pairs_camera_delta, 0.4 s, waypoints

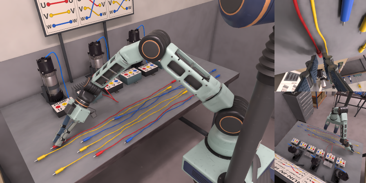R -345 211 926, -54 84 0, 65 42 -64, 16. Base. Camera 715, -4 -82 -56

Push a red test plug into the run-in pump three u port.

position x=-3 y=+3 z=+4 rotation rx=+0.1 ry=-0.1 rz=+0.2 | base forward=+0 left=+0 turn_left=+0.0
